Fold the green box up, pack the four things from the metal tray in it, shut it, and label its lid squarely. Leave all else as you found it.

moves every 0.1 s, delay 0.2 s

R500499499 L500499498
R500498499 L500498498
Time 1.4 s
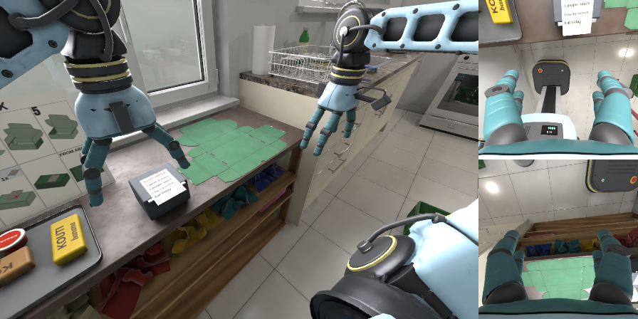C536 R556557355501600500421501439112t519434631i519566631m481566631r481434631e589501285 L464547310500600501578499562112t519566631i519434631m481434631r481566631e426525252 E462536

R500495498e500496501 L500495499e501495501
R500490498e500490501 L500490499e501490501
R500484498e500484501 L500484499e500484500
R500478499e500479501 L500479498e500479500
R500473499e499475501 L500474498e501475500
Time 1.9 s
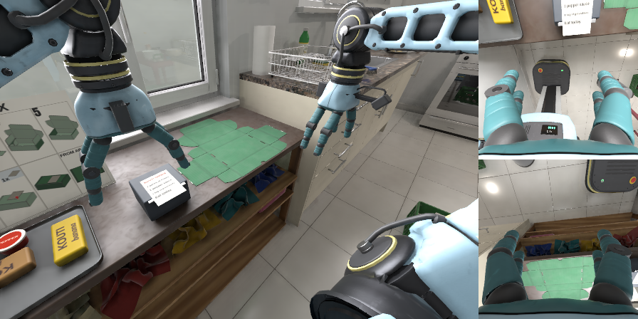C536 R556557355501600500421501438112t519434631i519566631m481566631r481434631e589501285 L464547310500600501578499562112t519566631i519434631m481434631r481566631e427524252 E462536

R500468499e499473501 L500469498e503472500
R500467498e499473501 L500467498e504471500
R500469498e499474501 L500469498e503472500
R499472499e499474501 L500472499e502474500
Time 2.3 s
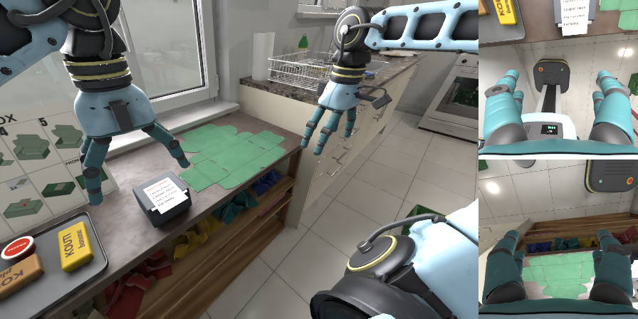C536 R556556355501600500421501438112t519434631i519566631m481566631r481434631e589501285 L464546309500600501578499562112t519566631i519434631m481434631r481566631e427525252 E462536

R499475499e500475501 L499475499e500476501
R499475499e500474501 L499475499e500475501
R500474498e500474501 L499474498e500474500
R500473498e500474501 L500474498e500474500
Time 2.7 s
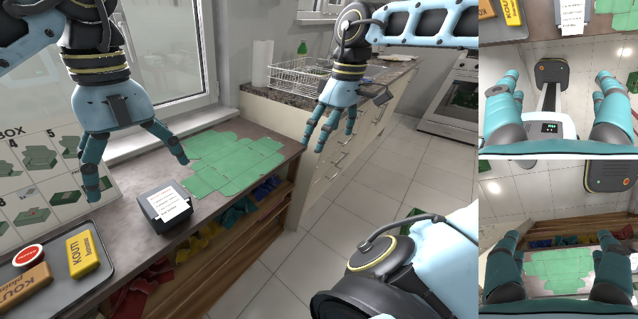C536 R556555355501600500421501439112t519434631i519566631m481566631r481434631e588501285 L464545309500600501578499562112t519566631i519434631m481434631r481566631e427524252 E462536

R500473498e500474501 L500473498e501474501
R500472499e500474501 L500473499e501474501
R500473499e500474501 L500473499e501474501
R500473499e500474501 L500473499e501473500
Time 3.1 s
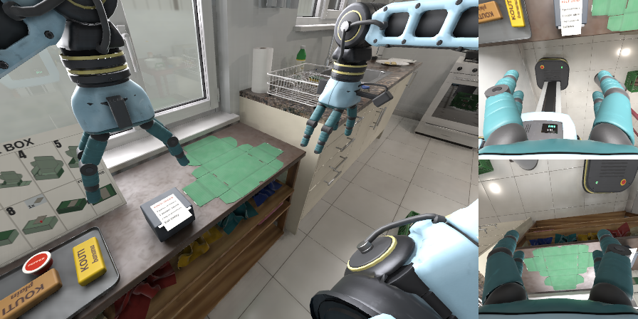C536 R556555355501600500421501438112t519434631i519566631m481566631r481434631e588501285 L464545309500600501578499562112t519566631i519434631m481434631r481566631e427524252 E462536

R500474498e500474501 L500474498e500474500
R500473498e500474501 L500474498e500474500
R500473498e500474501 L500474498e500474501
R500473499e500473501 L500473498e501474501
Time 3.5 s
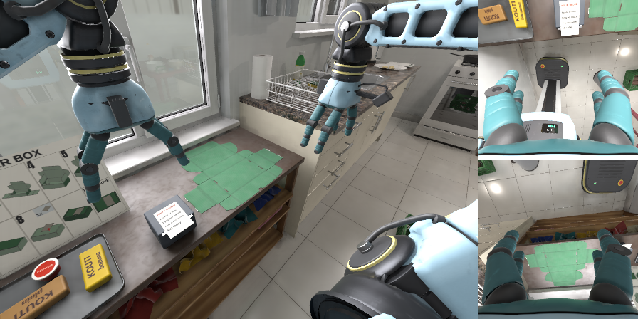C536 R556555355501600500421501438112t519434631i519566631m481566631r481434631e588501285 L464545310500600501578499562112t519566631i519434631m481434631r481566631e427524252 E462536

R500472499e499473501 L500473498e501473501
R500472499e499473501 L500472498e501473500
R500472498e500474501 L499473498e501474500
R499473498e500474501 L499473498e501474501
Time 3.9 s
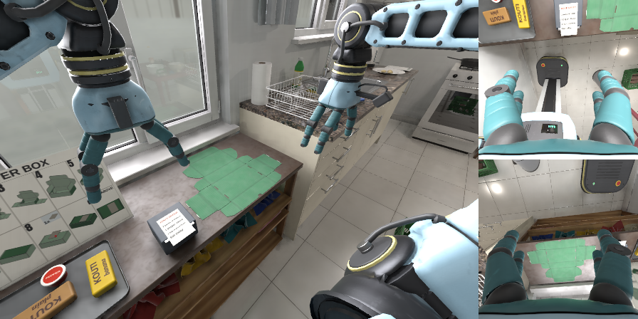C536 R556555355501600500421501438112t519434631i519566631m481566631r481434631e588500285 L464546309500600501578499562112t519566631i519434631m481434631r481566631e427523252 E462536

R499473498e500474501 L500474498e501474501
R500474498e500474501 L500474498e501474501
R500477498e501475501 L500477498e499476501
R500481498e501477502 L500481498e498479501
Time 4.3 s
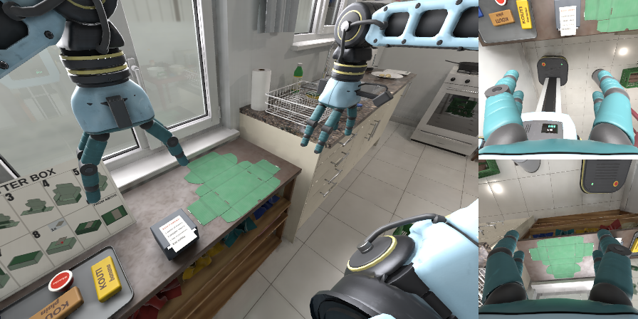C536 R556555355501600500421501438112t519434631i519566631m481566631r481434631e588500285 L464545309500600501578499562112t519566631i519434631m481434631r481566631e427523252 E462536

R500487499e501483502 L500487499e498485501
R500492499
hold
L500498498
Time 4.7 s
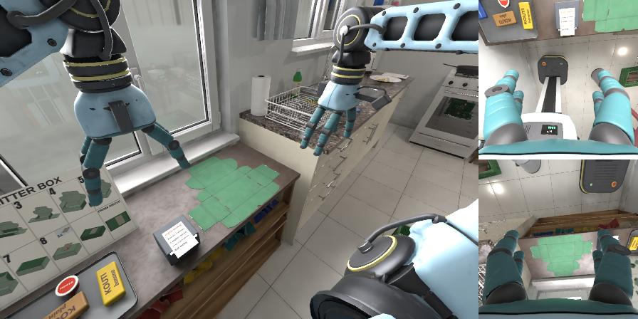C536 R556557355501600500421501438112t519434631i519566631m481566631r481434631e589501285 L464547309500600501578499562112t519566631i519434631m481434631r481566631e426525252 E462536

hold
hold
hold
hold
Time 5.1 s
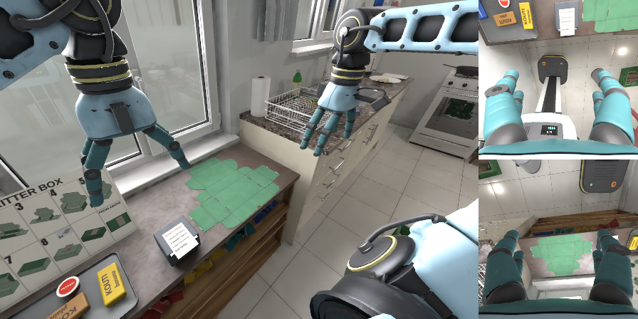C536 R556557355501600500421501438112t519434631i519566631m481566631r481434631e589502285 L464547309500600501578499562112t519566631i519434631m481434631r481566631e426525252 E462536

B501497500
B502491500
B503483499
B505476498
B507470498
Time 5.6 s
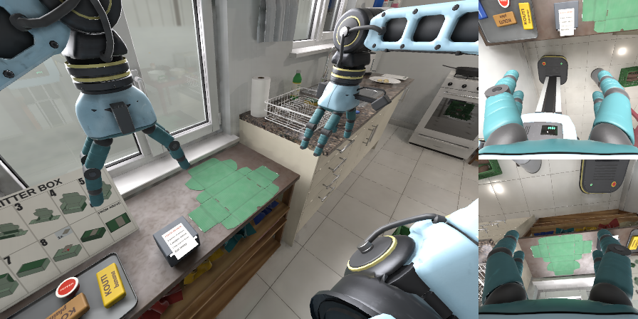C536 R556557355501600501421501438112t519434631i519566631m481566631r481434631e591502287 L464547310500600501578499562112t519566631i519434631m481434631r481566631e428525254 E462536

B508464498
B509458498
B510453498
B511449498
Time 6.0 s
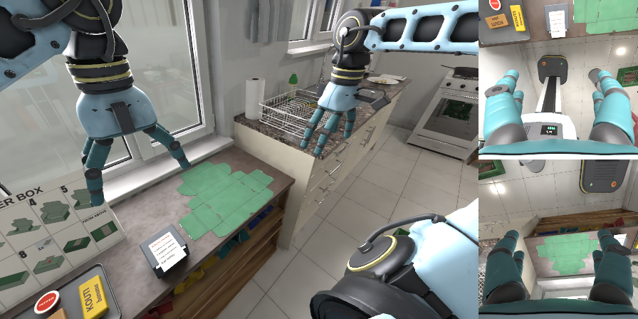C536 R556557355501600500421501438112t519434631i519566631m481566631r481434631e591502287 L464547310500600501578499562112t519566631i519434631m481434631r481566631e429525254 E462536

B512446497
B513443497
B513441497
B513440497
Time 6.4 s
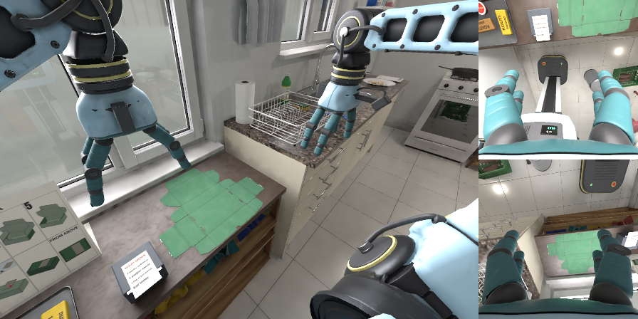C536 R556557355501600500421501438112t519434631i519566631m481566631r481434631e591502288 L464547310500600501578499562112t519566631i519434631m481434631r481566631e429525255 E462536

B513440497
B513441497
B512443497
B512446497
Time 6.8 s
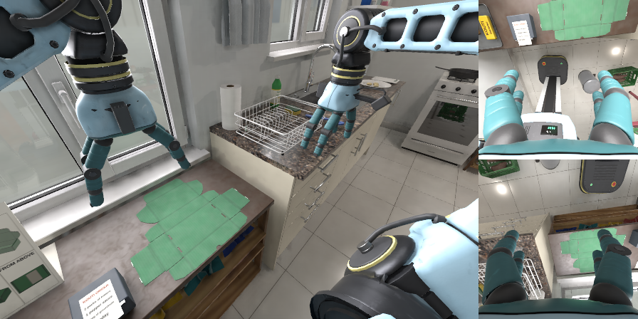C536 R556557355501600500421501438112t519434631i519566631m481566631r481434631e589502285 L464547309500600501578499562112t519566631i519434631m481434631r481566631e426525252 E462536

B511449498
B511453498
B509457498
B508463498
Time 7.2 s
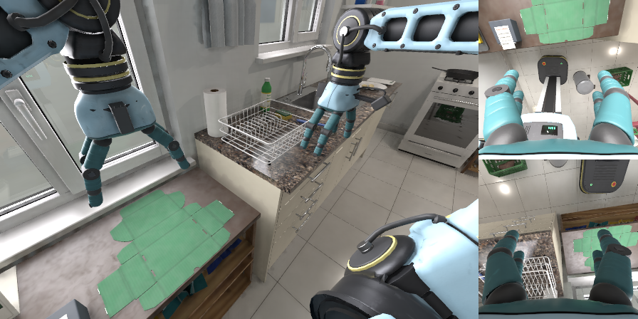C536 R556557355501600500421501438112t519434631i519566631m481566631r481434631e588501284 L464547309500600501578500562112t519566631i519434631m481434631r481566631e426525251 E462536

B507469498
B506476498
B504483499
B502490500
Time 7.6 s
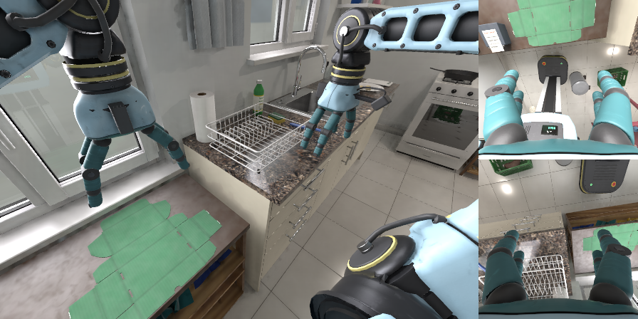C536 R556557354501600500421501438112t519434631i519566631m481566631r481434631e589501285 L464547309500600501578500562112t519566631i519434631m481434631r481566631e426525252 E462536

hold
hold
hold
E512506
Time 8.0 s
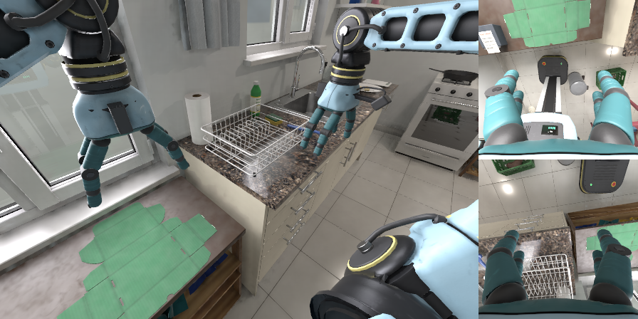C536 R556557354501600500421501438112t519434631i519566631m481566631r481434631e588501284 L464547309500600501578499562112t519566631i519434631m481434631r481566631e426525251 E462536

E539520
E572538
E601553
E614559
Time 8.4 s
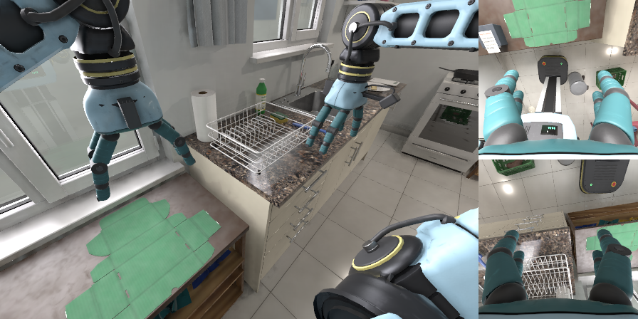C539 R567556350501600500416501446112t519434631i519566631m481566631r481434631e593501278 L471546313500600501583499555112t519566631i519434631m481434631r481566631e429524259 E467539

E608556
E582543
E548525
hold
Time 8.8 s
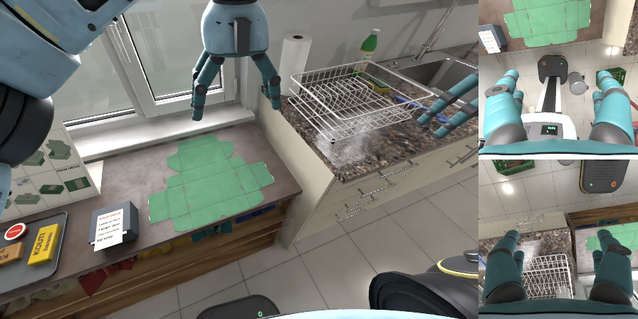C552 R613552313501600500401501488112t519434631i519566631m481566631r481434631e605496237 L511542322501600501599499512112t519566631i519434631m481434631r481566631e449520293 E493553

hold
hold
hold
hold
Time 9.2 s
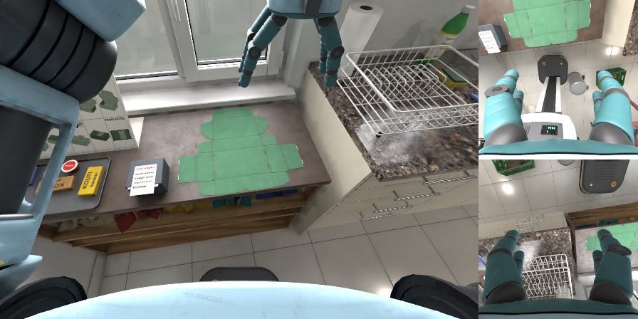C556 R622551301501600500400501500112t519434631i519566631m481566631r481434631e605495226 L522541322501600500600499501112t519566631i519434631m481434631r481566631e456519300 E500556

hold
Rt500499499i500501499m500501499r500499499
Rt500492497i500508497m500508497r500492497
Rt500483491i500518491m500518491r500482491
Rt500476485i500524485m500524485r500476485
Rt500479485i500522484m500522484r500478484
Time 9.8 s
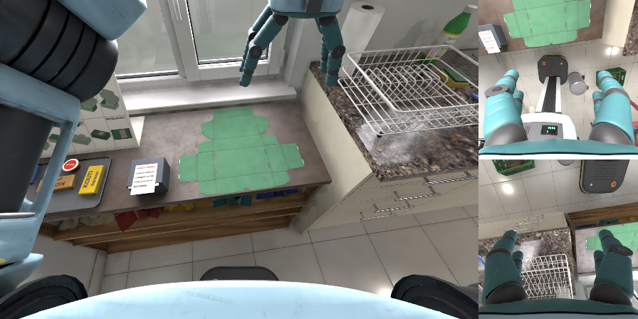C556 R622551301501600500400501500112t519427628i519572629m481572629r481428629e605495226 L522541322501600500600499501112t519566631i519434631m481434631r481566631e457519300 E500556

hold
hold
hold
hold
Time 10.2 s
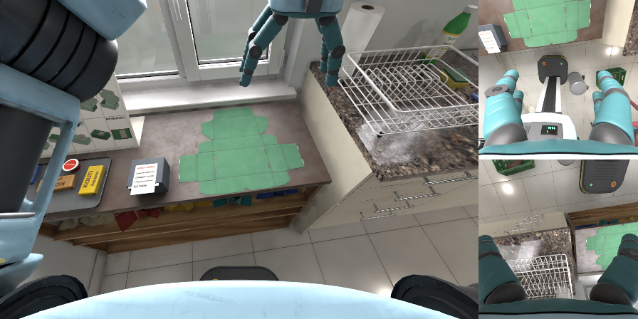C556 R622551301501600500400501500112t519406614i519592615m481592615r481408615e605495226 L522541322501600500600499501112t519566631i519434631m481434631r481566631e457519300 E500556

Lt500501500i500499500m500499500r500501500
Lt500507497i500493497m500493497r500507497
Lt500517491i500483491m500483491r500517491
Lt500524485i500476485m500476485r500524485
Lt500521485i500478484m500478484r500522484
Li500485488m500485488r500515488
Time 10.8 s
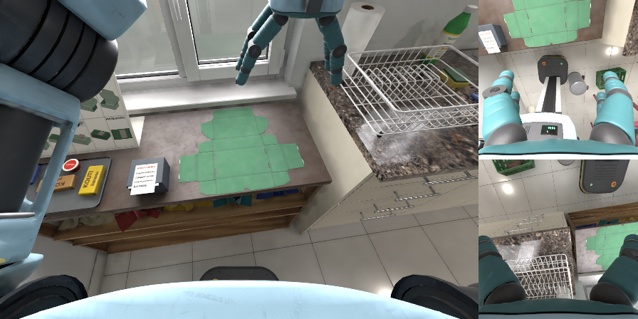C556 R622551301501600500400501500112t519406613i519594613m481594613r481406613e605495226 L522541322501600500600499501112t519577626i519424627m481424627r481576627e457519300 E500556

hold
Lt500502498
hold
hold
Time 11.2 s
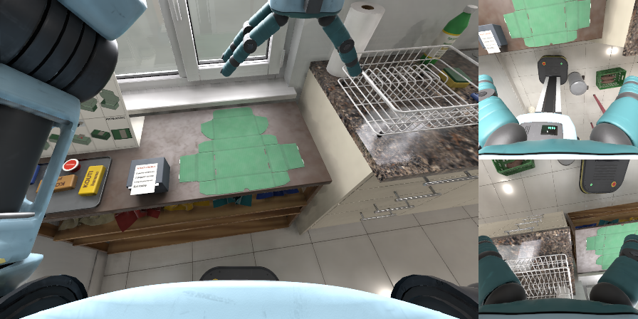C556 R622551301501600500400501500112t519406613i519594613m481594613r481406613e605495226 L522541322501600500600499501112t519594613i519406613m481406613r481594613e457519300 E500556

L501501499499500498500
L505504498498501494500
L511508497496502489500e494507505
L518512496493503484500e490509506
L524513494490503478500e485512507
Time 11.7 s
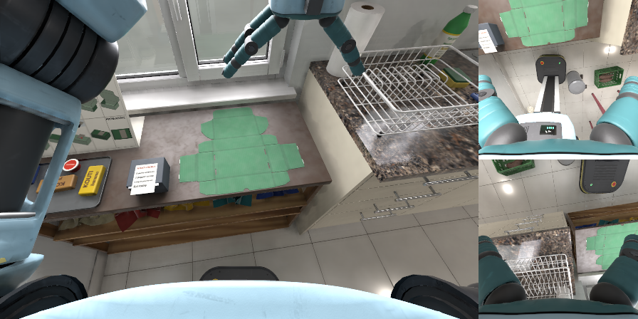C556 R622551301501600500400501500112t519406613i519594613m481594613r481406613e605495226 L523542322504600499600496500112t519594613i519406613m481406613r481594613e456520300 E500556

L530513492487502472500e482518509
L534510490485501467500e478523510
L536505489482498462500e475527511
L536498490478495458500e470532510
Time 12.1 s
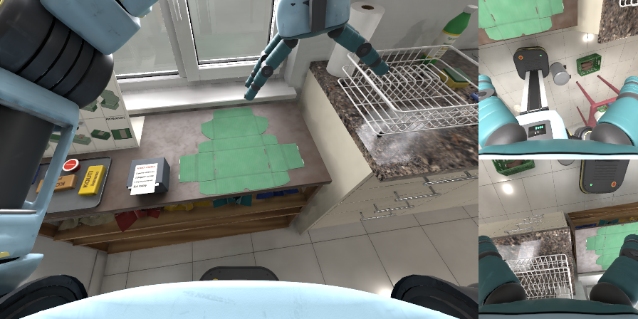C556 R622551301501600500400501500112t519406613i519594613m481594613r481406613e605495226 L535546319534593485594465500112t519594613i519406613m481406613r481595613e450525303 E500556

L534490494474490455500e466536508
L528483501471485454500e466537506
L520478513468478454500e464541503
L508477528465472455500e462543498
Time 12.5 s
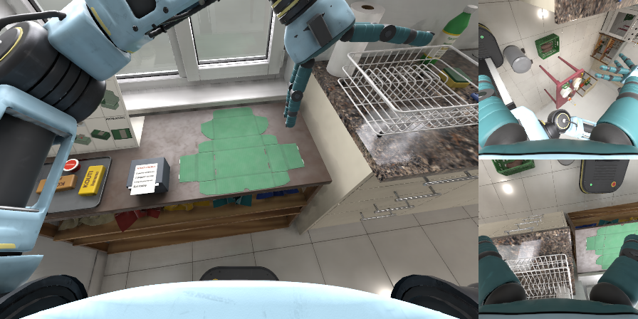C556 R622551301501600500400501500112t519406613i519594613m481594613r481406613e605495226 L547544317571564470570431518112t519594613i519405613m481405613r481595613e443533306 E500556

L495483544461465458500e461546495
L480495560459459463500e459544490
L465513572456454469500e460543486
L450534578455450476500
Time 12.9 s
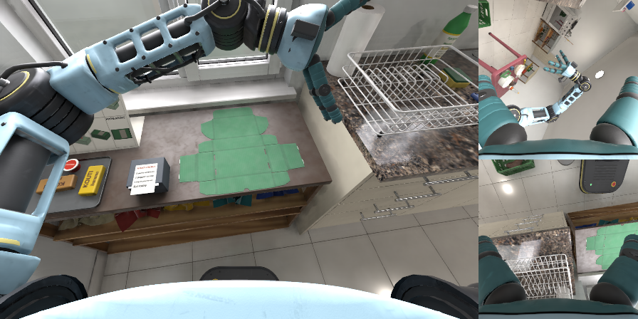C556 R622551301501600500400501500112t519406613i519594613m481594613r481406613e605495226 L550535330600503491508428569112t519594613i519405613m481405613r481595613e427550305 E500556

L437556576454448483500e463538479
L426574567453448489500
L417588552453449494500
L410596534455450499500
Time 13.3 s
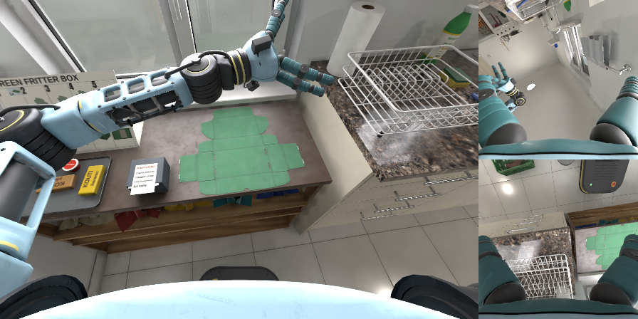C556 R622551301501600500400501500112t519406613i519594613m481594613r481406613e605495226 L531550358585491551448477582112t519594613i519405613m481405613r481595613e414562298 E500556

L408597515457453504500e473517476
L408593497460456507500
L412584482463460509500
L418573472467463510500
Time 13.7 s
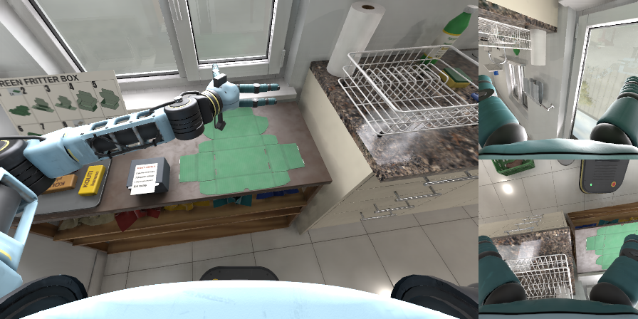C556 R622551301501600500400501500112t519406613i519594613m481594613r481406613e605495226 L503579368551522583414509550112t519594613i519405613m481405613r481595613e406568292 E500556

L427560466472468511500
L437547464476472511500
L448535465480477510500
L459525470485482508500
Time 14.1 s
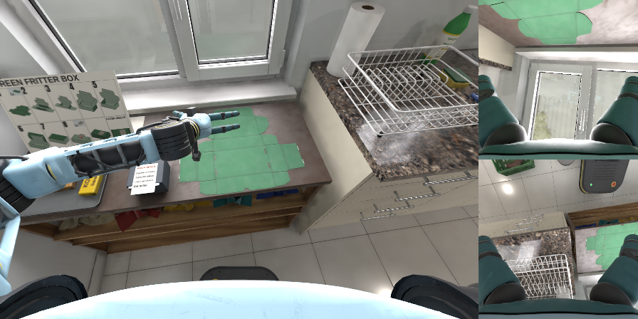C556 R622551301501600500400501500112t519406613i519594613m481594613r481406613e605495226 L472606358508560580400509504112t519594613i519405613m481405613r481595613e397571283 E500556

L471517478489488506500
L483510486493493504500
hold
hold
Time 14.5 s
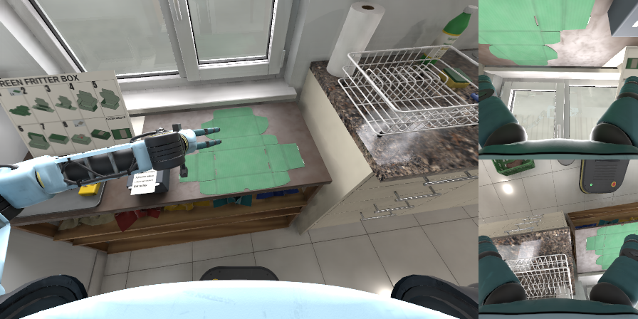C556 R622551301501600500400501500112t519406613i519594613m481594613r481406613e605495226 L461614349491570570401500487112t519594613i519405613m481405613r481595613e395571280 E500556

hold
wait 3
L499499499
hold
hold
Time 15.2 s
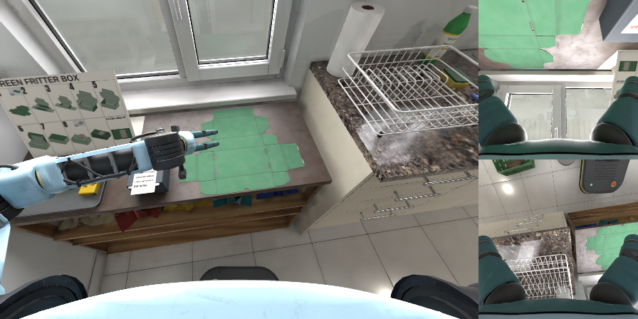C556 R622551301501600500400501500112t519406613i519594613m481594613r481406613e605495226 L460614349489571569401499485112t519594613i519405613m481405613r481595613e395571280 E500556

R499500499
R496503503502498502500
R491509511506493505500e506505502
R483516523512488510500e511509503
R474523535519483515500e517514504 L500499499
R463526546526479519500e523521504
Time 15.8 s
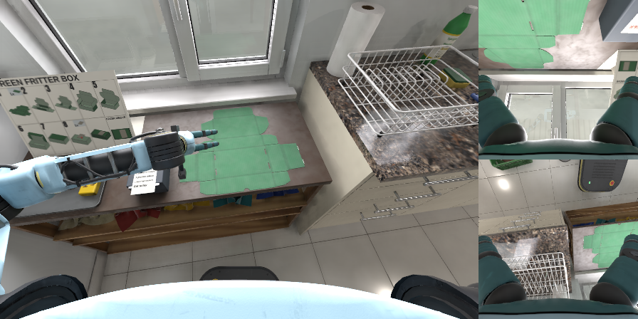C556 R620553305496600505400496493112t519406613i519594613m481594613r481406613e607497226 L460614349489571569401499485112t519594613i519405613m481405613r481595613e395571280 E500556

R453525555533477522500e527527505
R445520561540477524500e529533507
R440511565546481525500e531539509
R439502567550488524500e531545511
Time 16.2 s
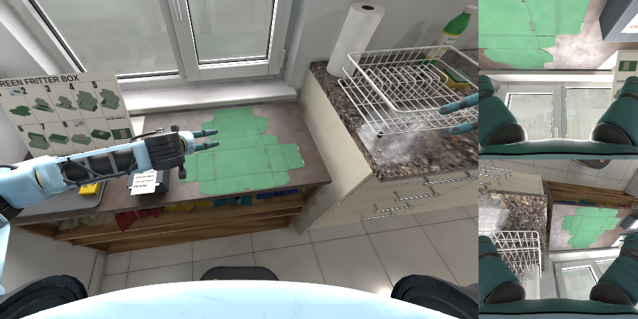C556 R604562323467589533409480463112t519406613i519594613m481594613r481406613e615505229 L460614349489571569401499485112t519594613i519405613m481405613r481595613e395571280 E500556

R443495565551497522500e530551514
R451493560548506519500e528557517
R461496553542515515500e524560520
R470505544532522510500
